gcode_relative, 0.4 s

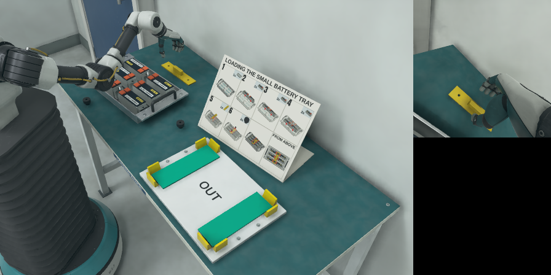R 673 -317 114, 0 1 -100, 95 -30 0, 58, tips 15 11 124, 21 83 126, 4 83 125, -13 83 122, -28 85 109. Base. Camera -699 -1105 1104, 65 29 -70, 40 -92 -1

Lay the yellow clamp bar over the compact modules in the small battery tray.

G91 G1 X2.4 Y-19.5 Z-6.5 A-0.4 B-0.1 C-4.7 S57.6
